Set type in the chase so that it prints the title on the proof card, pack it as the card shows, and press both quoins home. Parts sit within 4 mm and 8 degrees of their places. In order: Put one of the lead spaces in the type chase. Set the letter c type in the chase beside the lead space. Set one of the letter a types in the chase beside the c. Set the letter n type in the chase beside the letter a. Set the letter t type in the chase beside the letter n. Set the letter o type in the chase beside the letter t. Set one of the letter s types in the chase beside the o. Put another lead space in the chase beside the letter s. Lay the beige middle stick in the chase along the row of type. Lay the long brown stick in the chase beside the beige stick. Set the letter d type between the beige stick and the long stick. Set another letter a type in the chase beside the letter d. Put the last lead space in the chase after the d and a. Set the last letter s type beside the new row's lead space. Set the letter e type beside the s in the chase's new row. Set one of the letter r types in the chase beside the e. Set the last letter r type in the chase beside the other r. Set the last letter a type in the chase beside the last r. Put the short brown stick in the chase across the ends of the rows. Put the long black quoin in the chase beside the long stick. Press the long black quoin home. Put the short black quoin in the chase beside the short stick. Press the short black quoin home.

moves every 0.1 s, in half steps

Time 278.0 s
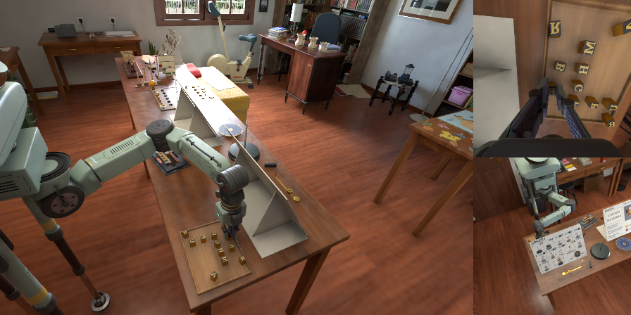C537 R505680382500600500414500449012e440625445

R500500500500500500496
hold
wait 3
R500492500
R500484500
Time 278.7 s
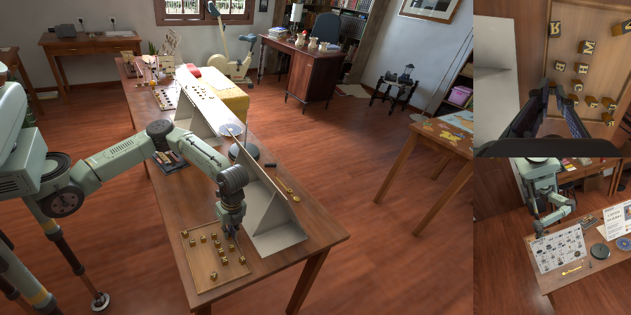C537 R505679382500600500414500449012e440625445

R502472500e498482496
R502464500
R500450498
R498442500
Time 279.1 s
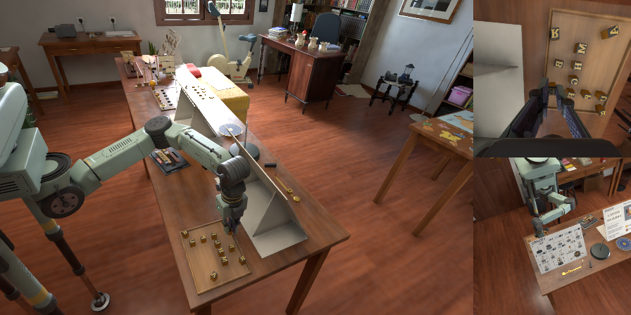C537 R505670382500600500414500449012e440621444

R493442510500504502500e490470501
R484450525500508502500
R467468548498518500500
R450488571500526500500e441506554
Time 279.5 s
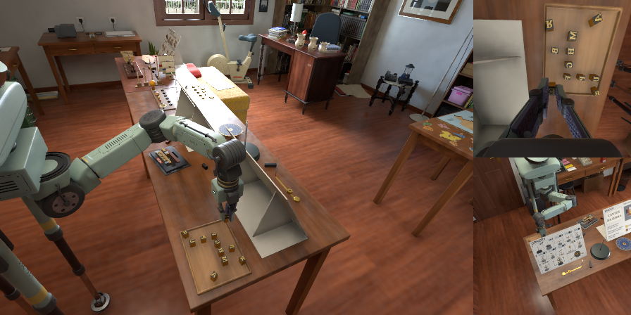C537 R500661389500600500409500458012e436617447

R443498586500532500500
R441500586500532502500e425514559
R437500588500534502500e415496553
R437500590500534502500e405486548
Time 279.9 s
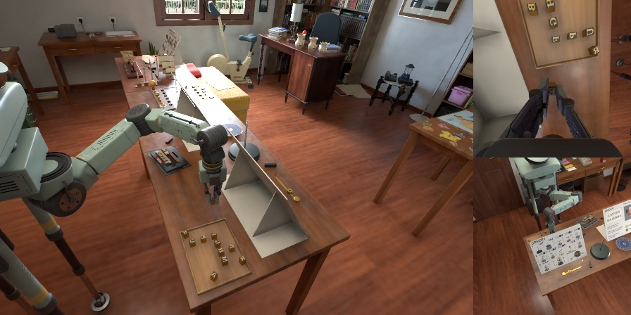C537 R487661408500600500402500481012e419619460

R437500590500534502500
R439500590500532502500e406498536
R439500588500532502500e404486528
R435498588500534502500
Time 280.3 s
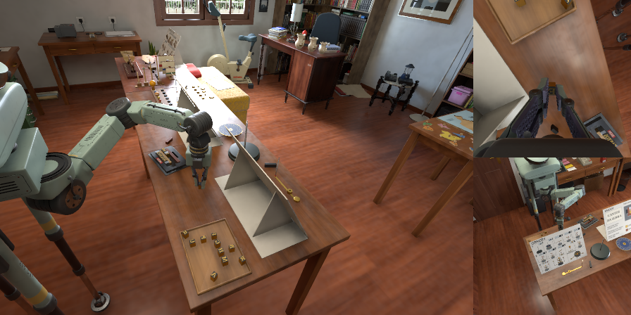C537 R474661427500600500400500505012e399617468

R437500588500534500500e405500518
R437502588500534500500e404492510
R437500590502534502500e410500508
R437498590500534502500e414500501
